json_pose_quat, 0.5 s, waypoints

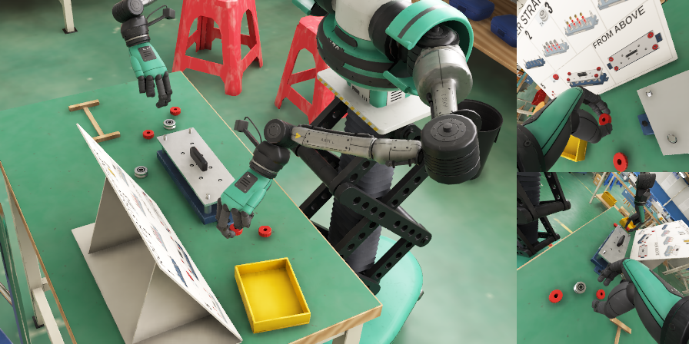R 465 -249 92, 0 0 -100, -9 100 0, 36, tips 15 21 125, 24 72 125, 6 72 125, -10 40 66, -21 39 59. L 485 217 54, 0 0 -100, -97 -24 0, 17, tips 16 -30 124, 24 -60 125, 6 -63 125, -10 -43 56, -22 -42 51. Base. Camera 997 1161 1053, -40 -67 -62, -88 48 5
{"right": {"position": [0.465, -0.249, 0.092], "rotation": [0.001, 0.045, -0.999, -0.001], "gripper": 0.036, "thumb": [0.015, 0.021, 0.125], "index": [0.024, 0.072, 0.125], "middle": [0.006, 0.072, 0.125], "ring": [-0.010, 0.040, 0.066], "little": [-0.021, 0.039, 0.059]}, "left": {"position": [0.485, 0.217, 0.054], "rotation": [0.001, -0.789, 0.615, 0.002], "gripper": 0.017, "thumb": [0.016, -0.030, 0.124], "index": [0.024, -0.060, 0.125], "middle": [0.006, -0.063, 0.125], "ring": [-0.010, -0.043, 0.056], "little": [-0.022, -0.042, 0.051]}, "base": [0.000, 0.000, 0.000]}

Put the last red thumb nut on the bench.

{"right": {"index": [0.023, 0.072, 0.125]}, "left": {"position": [0.484, 0.220, 0.018], "rotation": [0.001, -0.705, 0.709, -0.001], "gripper": 0.002, "thumb": [0.019, -0.050, 0.117], "index": [0.021, -0.049, 0.121], "middle": [0.005, -0.052, 0.120], "ring": [-0.010, -0.043, 0.055], "little": [-0.021, -0.042, 0.051]}}
